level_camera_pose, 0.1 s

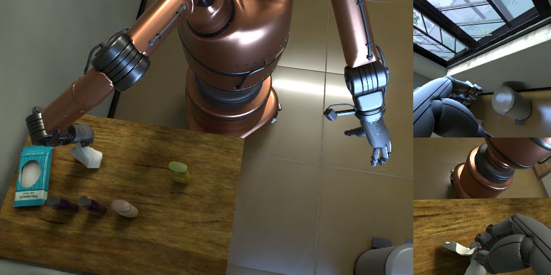R -416 1010 385, -38 92 -5, 82 36 45, 0, tips 14 39 102, 19 46 105, 4 45 104, -10 42 102. L 373 838 292, 0 100 0, -58 0 81, 81, tips 13 10 103, 18 -89 104, 3 -89 105, -11 -90 102. Camera 1131, -2 93 36, 100 2 0
R396753346462592495582536545000t500500500i500500500m500500500r500500500 L593710323500600500442500581081t500500500i500500500m500500500r500500500

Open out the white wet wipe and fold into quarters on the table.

R398754349460592495586539532000t502515492i498489495m500496498
